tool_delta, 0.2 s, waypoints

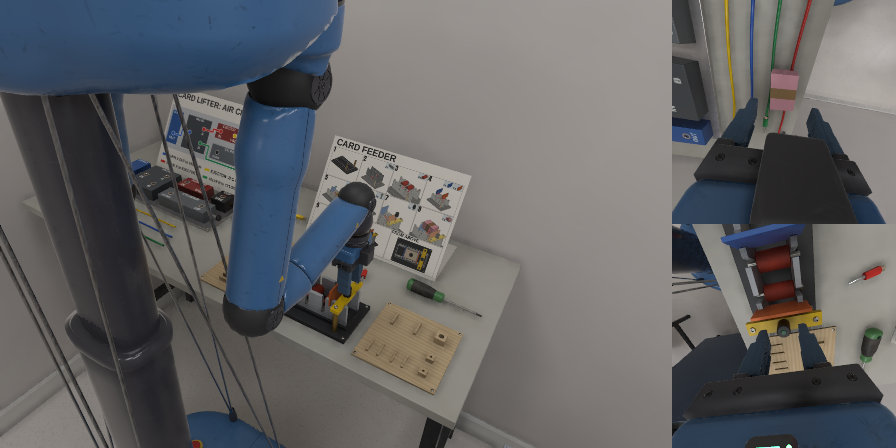R 70 730 822, 0 100 0, 51 0 86, 40. L -646 731 1164, 0 100 0, -50 0 -87, 72. Base. Camera 855, 3 57 82, 100 -5 0

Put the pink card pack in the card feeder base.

R424514485500499500500 L497499524500500494500 B499500500
